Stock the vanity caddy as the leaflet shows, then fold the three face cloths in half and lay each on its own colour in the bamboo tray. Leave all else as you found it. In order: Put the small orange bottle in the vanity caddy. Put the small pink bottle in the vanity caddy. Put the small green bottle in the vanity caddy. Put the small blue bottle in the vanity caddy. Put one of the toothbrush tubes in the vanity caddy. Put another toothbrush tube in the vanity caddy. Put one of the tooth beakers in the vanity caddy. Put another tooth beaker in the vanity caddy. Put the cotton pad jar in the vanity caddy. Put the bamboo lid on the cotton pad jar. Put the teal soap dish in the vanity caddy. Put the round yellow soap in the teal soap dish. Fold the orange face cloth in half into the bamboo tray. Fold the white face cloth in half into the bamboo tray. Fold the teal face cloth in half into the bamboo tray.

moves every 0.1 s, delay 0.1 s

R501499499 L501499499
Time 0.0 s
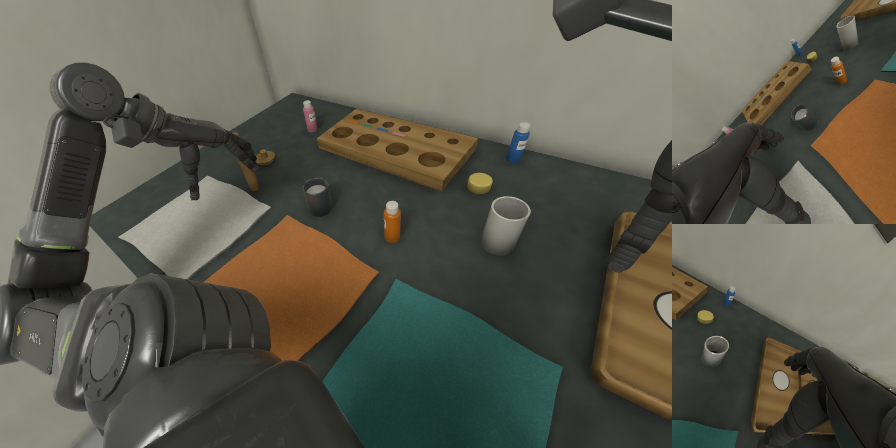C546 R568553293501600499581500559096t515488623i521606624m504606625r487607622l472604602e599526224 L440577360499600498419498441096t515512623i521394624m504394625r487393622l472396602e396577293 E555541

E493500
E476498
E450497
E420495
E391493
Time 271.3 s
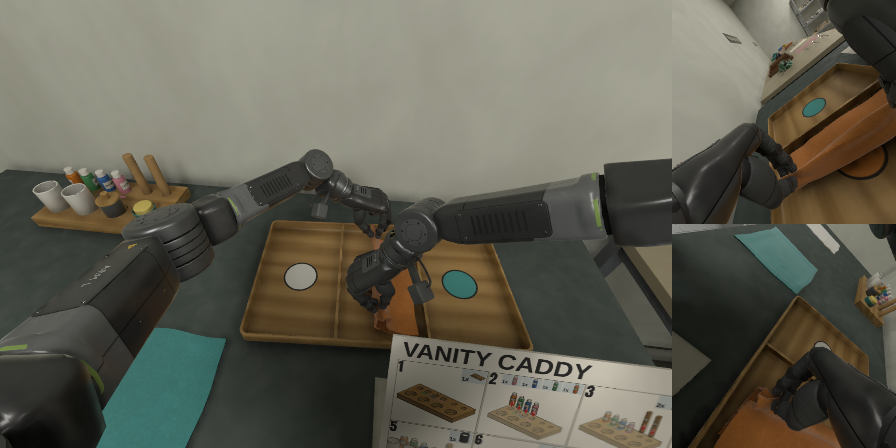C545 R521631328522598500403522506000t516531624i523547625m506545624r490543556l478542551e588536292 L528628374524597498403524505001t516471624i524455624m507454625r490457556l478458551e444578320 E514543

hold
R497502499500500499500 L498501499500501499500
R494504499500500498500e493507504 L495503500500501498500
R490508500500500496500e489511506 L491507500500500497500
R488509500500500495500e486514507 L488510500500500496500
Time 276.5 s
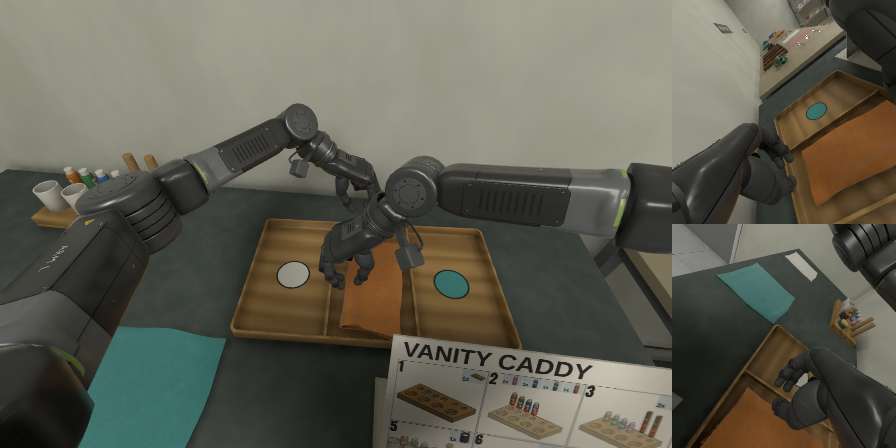C545 R508607329506600501400506506015t515532624i523562625m506563625r490540566l479539560e595542290 L515606375509600498401509505015t514469624i524438625m506438625r490460566l479461559e435564322 E514543

R502472501501500507500 L501473499500500507500e509477505
R501478500501500506500 L501479499500500506500
R501485499 L501486498
L500493498
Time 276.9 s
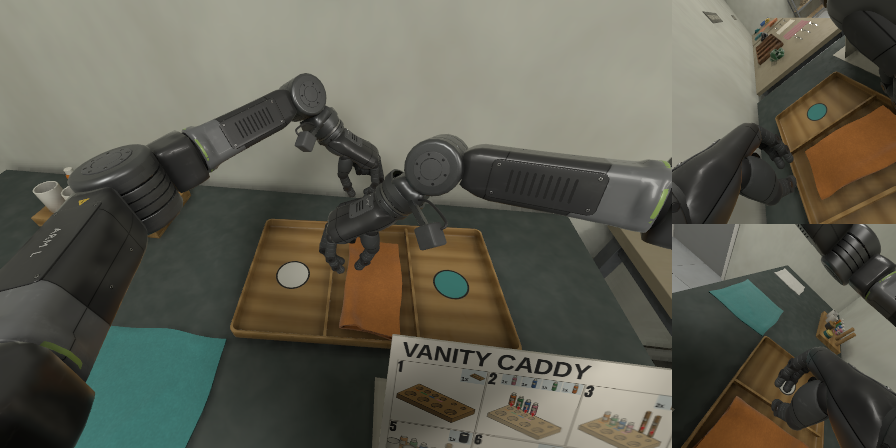C545 R508599329498600502400498506015t515531624i523562625m506562625r490540566l479539560e599541288 L515598376501600498400501505015t514469624i524438625m506438625r490460566l479461559e437557324 E514543

hold
hold
hold
R500499498 L501499499
R500499498500500501500
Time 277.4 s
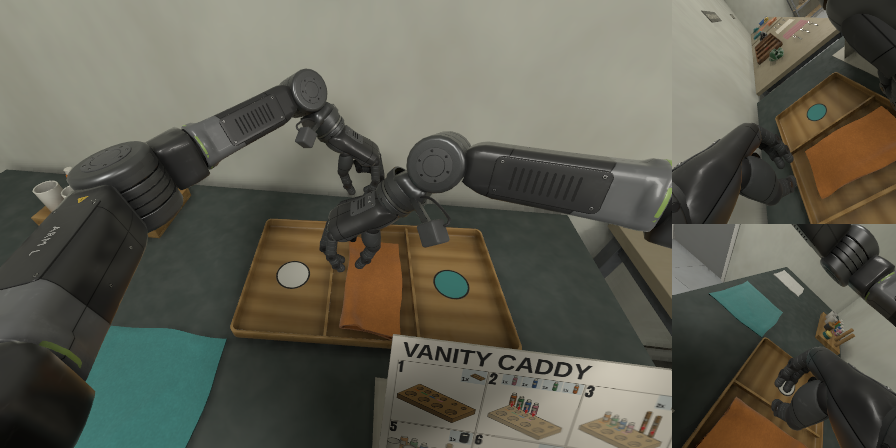C545 R508598329498600502400498506015t515531624i523562625m506562625r490540566l479539560e599541288 L515597376501600498400501505015t514469624i524438625m506438625r490460566l479461559e437557324 E514543

B499502500
B498505500
B496510501
B494515501
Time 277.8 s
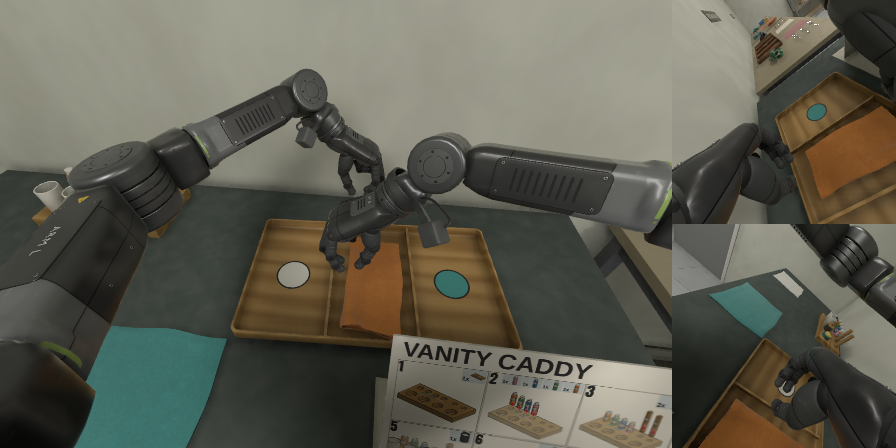C545 R508598329497600501400497506015t515531624i523562625m506562625r490540566l479539560e598542287 L515597375501600498400501505015t514469624i524438625m506438625r490460566l479461559e436557323 E514543

B492521502
B491525502
B489529503
B488534503
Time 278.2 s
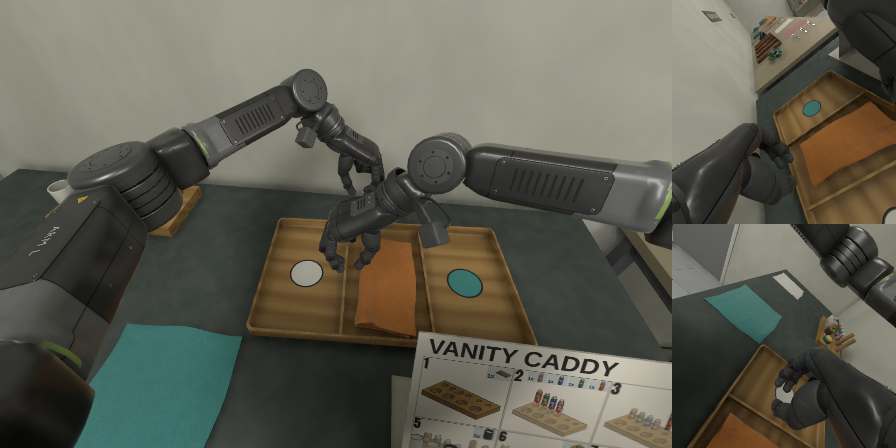C545 R508598329497600502400497506015t515531624i523562625m506562625r490540566l479539560e597542287 L515597376501600498400501505015t514469624i524438625m506438625r490460566l479461559e435557323 E514543

B486538503
B484542503
B482545503
B482549504
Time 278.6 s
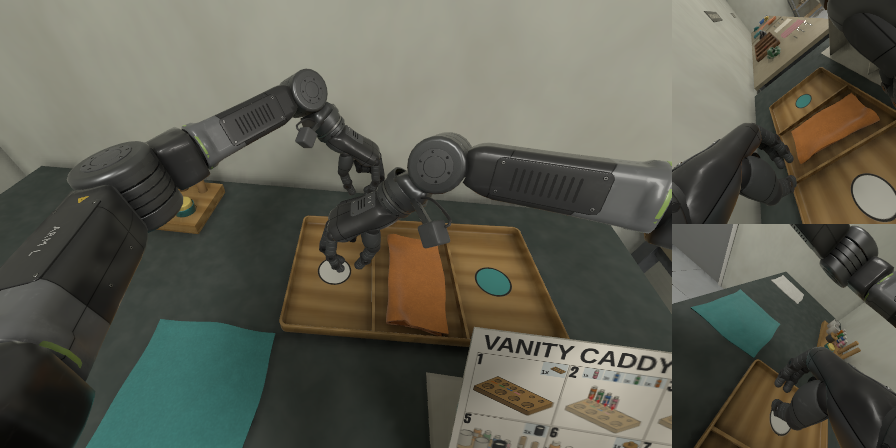C545 R508598329497600501400497506015t515531624i523562625m506562625r490540566l479539560e596542287 L515597375501600498400501505015t514469624i524438625m506438625r490460566l479461559e434557323 E514543

B480553504
B479556505
B478558505
B477561505
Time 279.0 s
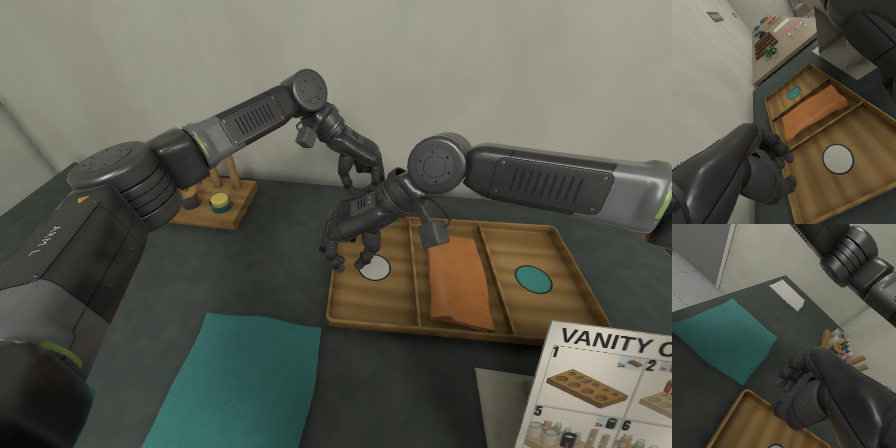C545 R508598329497600502400497506015t515531624i523562625m506562625r490540566l479539560e596542287 L515597376501600498400501505015t514469624i524438625m506438625r490460566l479461559e434557323 E514543

B475564505
B475565505
B474568505
B474569505
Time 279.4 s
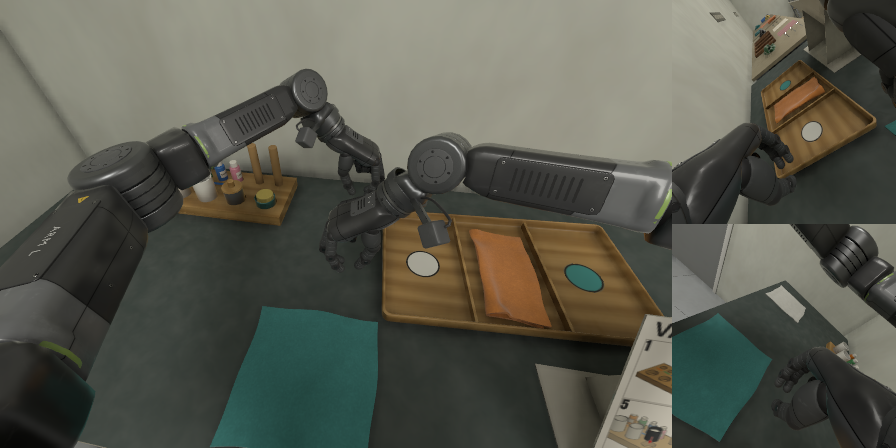C545 R508598329497600502400497506015t515531624i523562625m506562625r490540566l479539560e595542287 L515597376501600498400501505015t514469624i524438625m506438625r490460566l479461559e433557323 E514543

B473570506
B473570506
B473571506
B474571506
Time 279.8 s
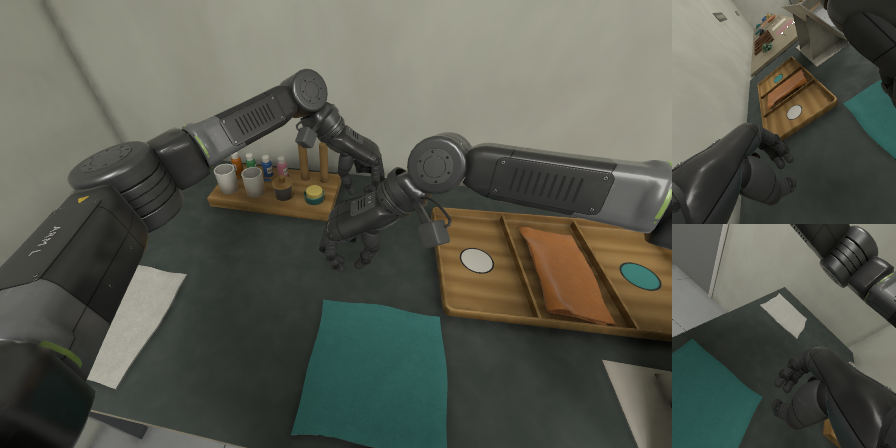C545 R508598329497600502400497506015t515531624i523562625m506562625r490540566l479539560e595542287 L515597376501600498400501505015t514469624i524438625m506438625r490460566l479461559e434557323 E514543

L501499499500500501500 B473571506
B473570505
B473570505
B474568505
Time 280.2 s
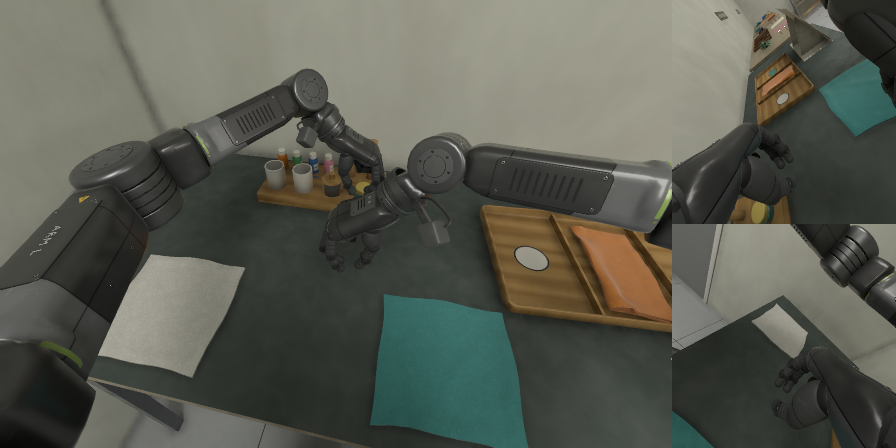C545 R508598329497600501400497506015t515531624i523562625m506562625r490540566l479539560e595542287 L515597376500600498400500505015t514469624i524438625m506438625r490460566l479461559e434556323 E514543

B475567506
B475565506
B476562505
B477560505
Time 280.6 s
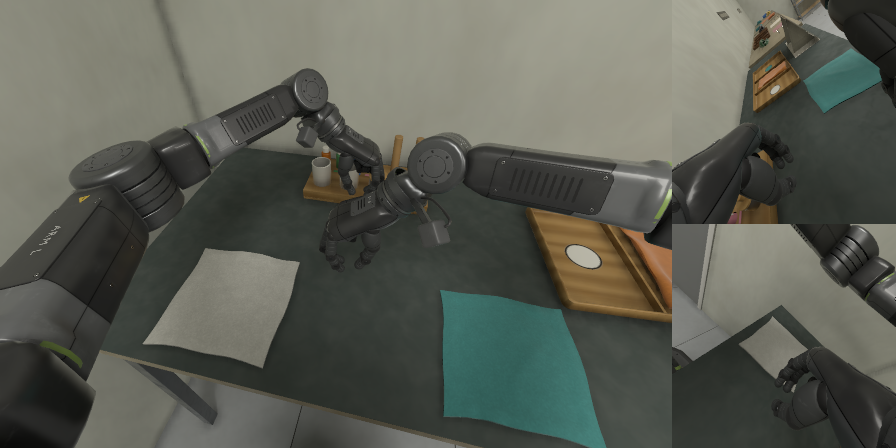C545 R508598329497600501400497506015t515531624i523562625m506562625r490540566l479539560e596542287 L515597376500600498400500505015t514469624i524438625m506438625r490460566l479461559e435556323 E514543

B479557504
B480555504
B481551504
B482547504
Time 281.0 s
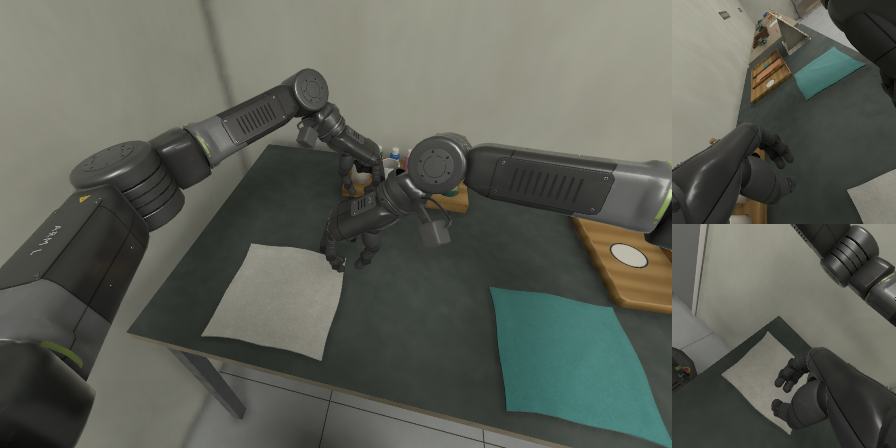C545 R508598329497600502400497506015t515531624i523562625m506562625r490540566l479539560e597542287 L515597376500600498400500505015t514469624i524438625m506438625r490460566l479461559e435556323 E514543

B483543504
B485540503
B486537503
B488532502
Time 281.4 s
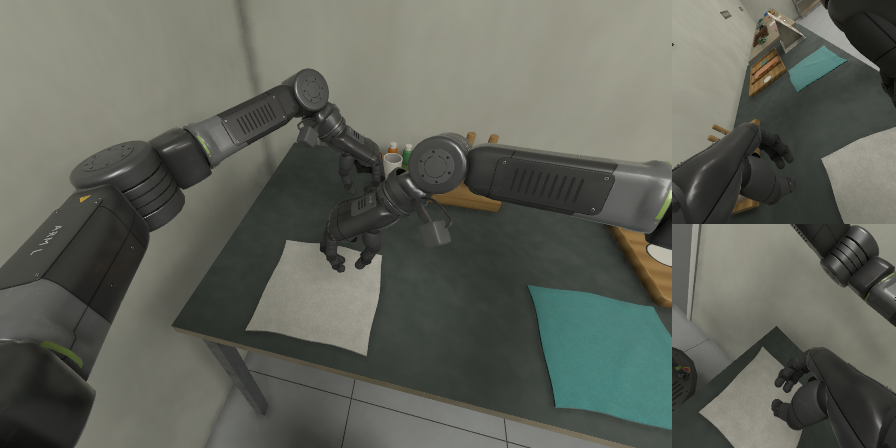C545 R508598329497600502400497506015t515531624i523562625m506562625r490540566l479539560e598542288 L516597376500600498400500505015t514469624i524438625m506438625r490460566l479461559e436556324 E514543

B490527502
B492522502
B493517502
B495513501
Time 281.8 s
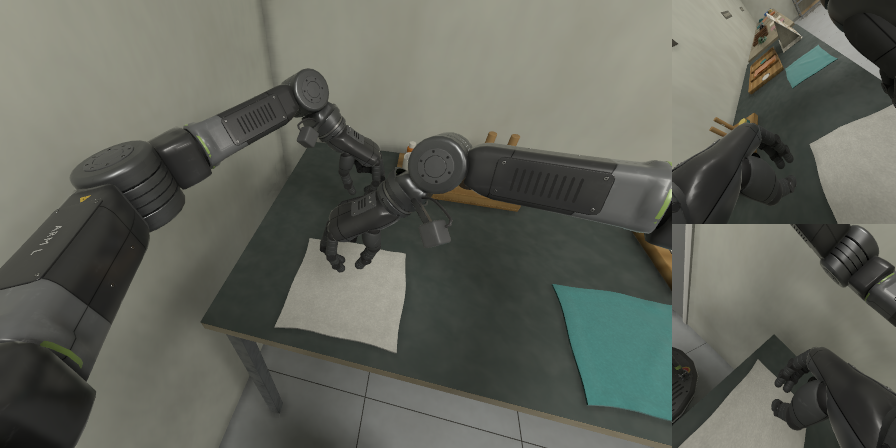C545 R508598329497600502400497506015t515531624i523562625m506562625r490540566l479539560e599542287 L516597376500600498400500505015t514469624i524438625m506438625r490460566l479461559e438556324 E514543

B497509500
hold
hold
hold
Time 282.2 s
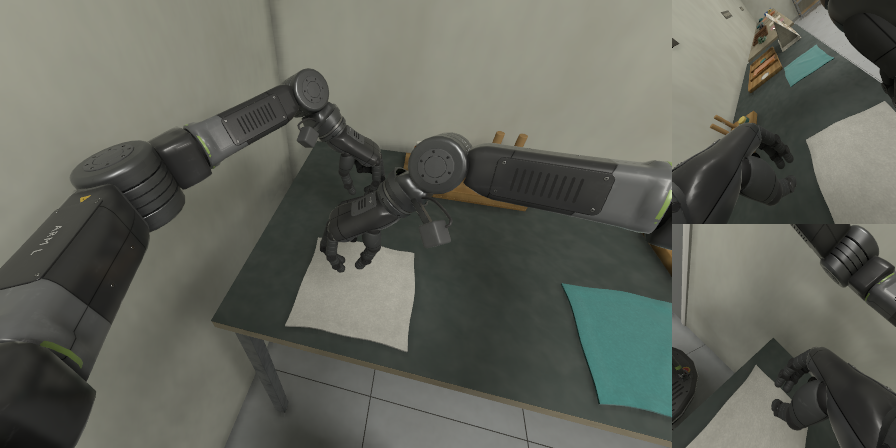C545 R508598329497600501400497506015t515531624i523562625m506562625r490540566l479539560e600542288 L516597376500600498400500505015t514469624i524438625m506438625r490460566l479461559e439556324 E514543

hold
hold
hold
R500506498500501500500t500495500i500506500m500505500 L502506497500501500500t501505500i500495500m500495500
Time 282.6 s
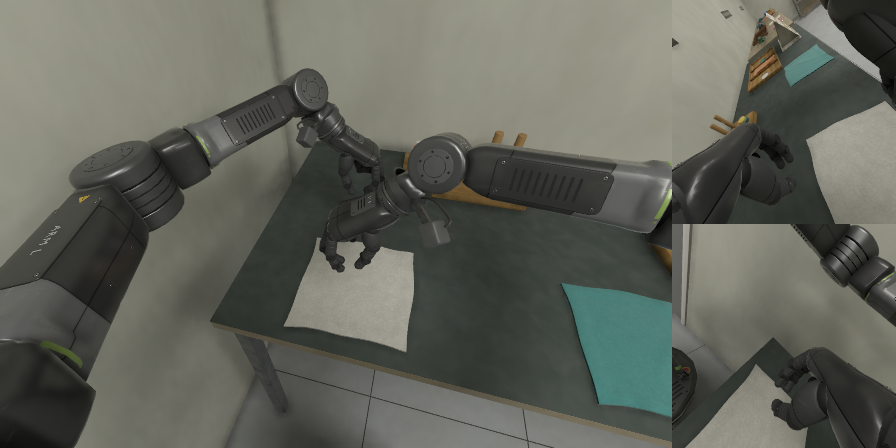C545 R508598329497600501400497506015t515531624i523562625m506562625r490540566l479539560e599542288 L515597376500600498400500505015t514469624i524438625m506438625r490460566l479461559e438556324 E514543

R501513497500502500500t500489500i500511500m500511500 L504514496500502500500t501511500i500489500m500489500
R502523497500504500500t500484500i500516500m500516500 L506523494500504500500t500516500i500485500m500484500
R501528497500505500500 L507528493500504500500t500513500i500487500
R501532495500505500500i500507500e501511500 L507531493501505500500i500493500
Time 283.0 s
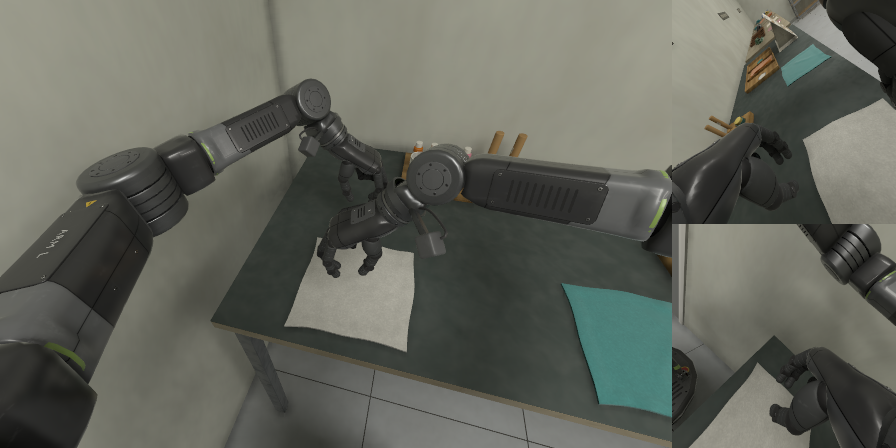C545 R508605328497600501401497510040t515519624i524575625m506575625r490540566l479539560e600545288 L517604374500600498400500509040t515481624i524426626m506425625r490460566l479461559e439561324 E514543

R501532494500505500500e500510500 L507531493501505500500
R501532495501505500500i500501500e499511501 L505531494500505500500
R501532496501505500500e499512501 L505532495500504500500
R501532496500504500500e498513502 L504533496500505500500
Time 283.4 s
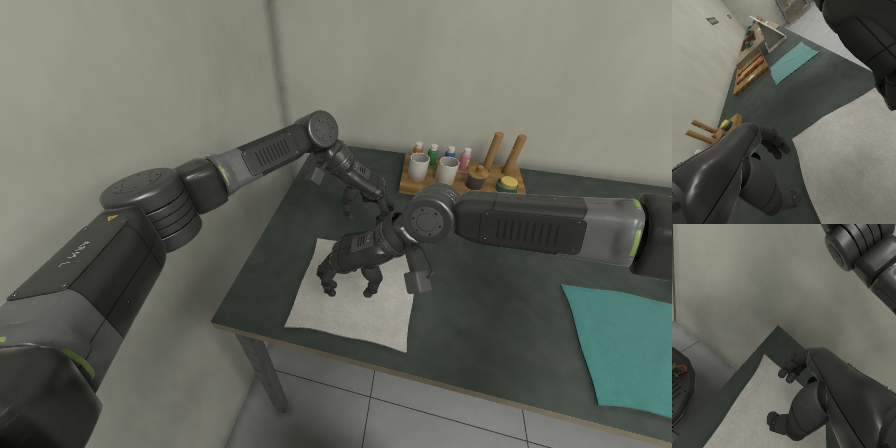C545 R509619327498600502401497517049t515515624i524579625m506579625r490540566l479539560e599550288 L519618372500600498401500516049t515486624i524421626m506421625r490460566l479461559e443568323 E514543

R501531498500504500500 L503530498501505500500
R501532498500504500500 L501531498500504500500
R500530498501503500500 L500530498e512511496
R500524498 L500525497500501500500
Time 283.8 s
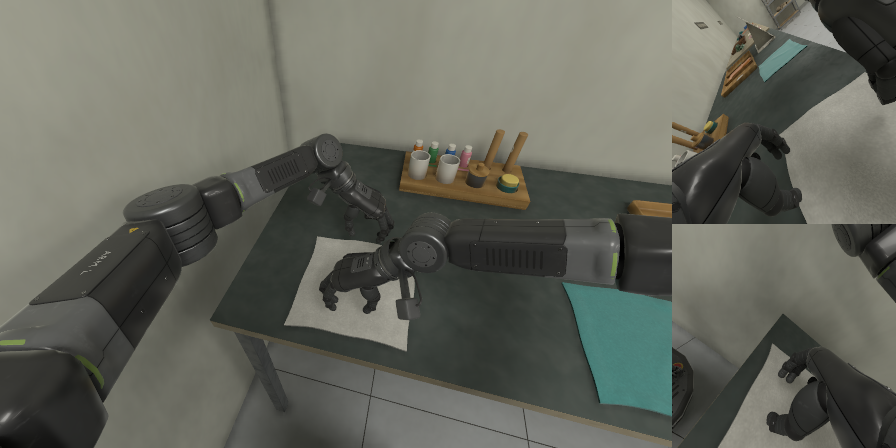C545 R509632326498600501403497523049t515515624i524579625m506579625r490540566l479539560e598555288 L520631371500600498402500522049t515486624i524421626m506421625r490460566l479461559e448574321 E514543

R500517498 L500517498
R500509499 L500508499
L500502499
hold
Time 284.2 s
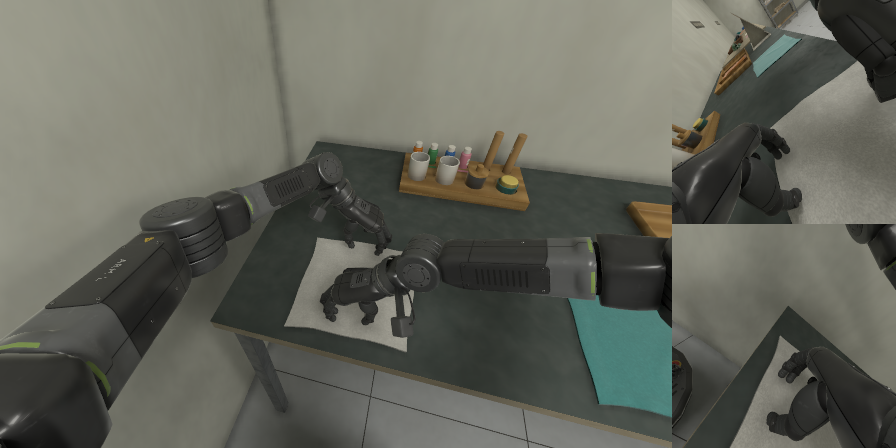C545 R509639326498600502403497523049t515515624i524579625m506579625r490540566l479539560e597559289 L520638371500600498403500522049t515486624i524421626m506421625r490460566l479461559e450576321 E514543

hold
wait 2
R500498499 L502498498
hold
hold
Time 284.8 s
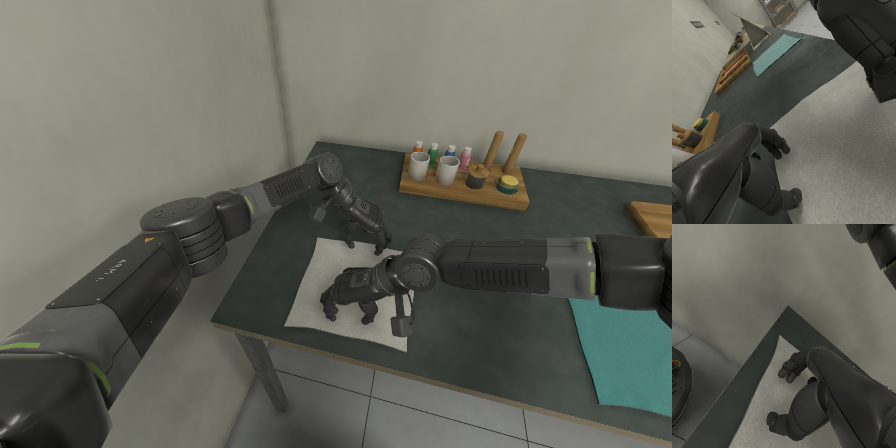C545 R509639326498600502403497523049t515515624i524579625m506579625r490540566l479539560e597558289 L521638371500600498403500522049t515486624i524421626m506421625r490460566l479461559e450576321 E514543

hold
R500502499 L499501499
R500504499 L499504499
R500506499 L499506498
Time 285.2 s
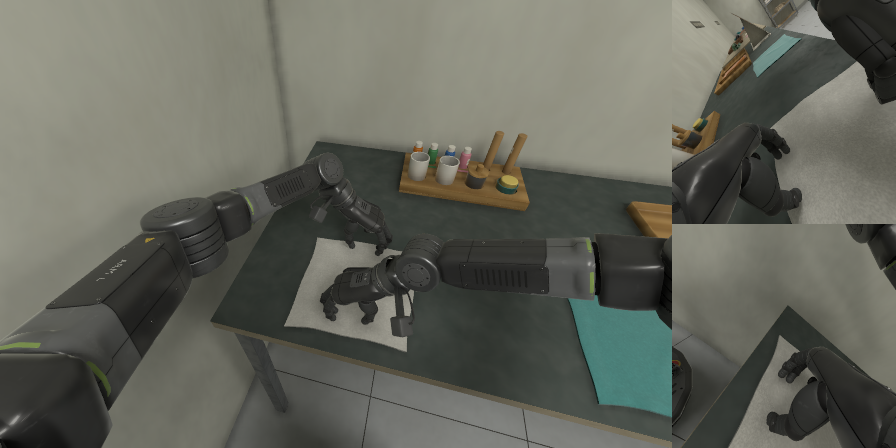C545 R509640326498600502403497523049t515515624i524579625m506579625r490540566l479539560e597559289 L520639371500600498403500522049t515486624i524421626m506421625r490460566l479461559e450577321 E514543

R500506499 L499506498
hold
hold
L500500499
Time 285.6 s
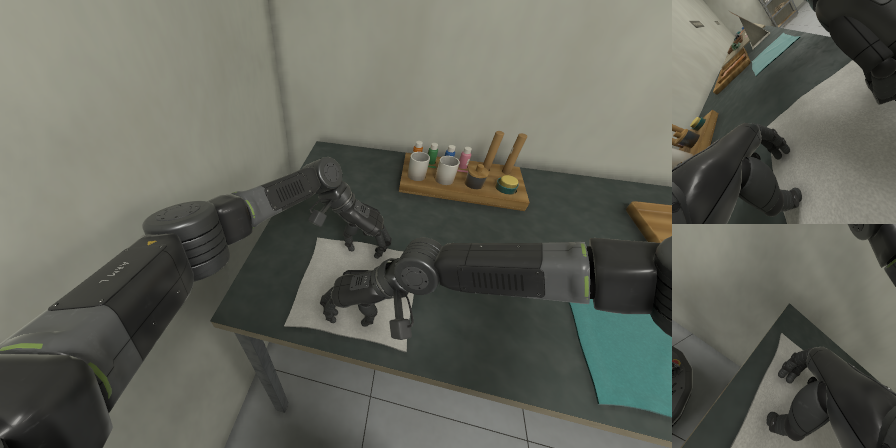C545 R509641327498600502403497523049t514515624i523579625m506579625r490540566l479539560e596560289 L520641371500600498403500522049t515486624i524421626m506421625r490460566l479461559e450577321 E514543

Rt501500500
Rt501503500i500497500m500498500 Lt500496500i500503500m500502500
Rt501505500i500495500m500495500 Lt500494500i500505500m500505500
Li500505500
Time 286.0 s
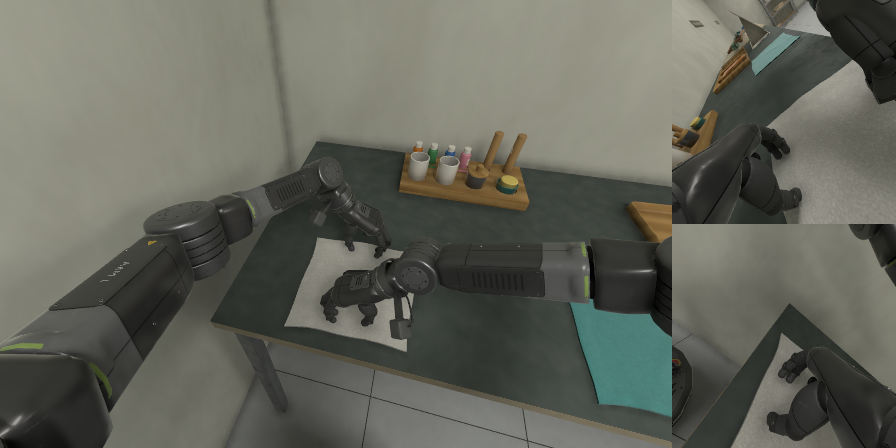C545 R509641327498600502403498523047t515515624i524577625m506577625r490540566l479539560e596560289 L520641371500600498403500522047t515485625i524423626m506422625r490460566l479461559e450577321 E514543

Ri500495500m500496500 Li500505500m500505500
Rt500505500i500495500m500496500 Lt500495500i500504500m500505500
Lt500495500
Rm500497500
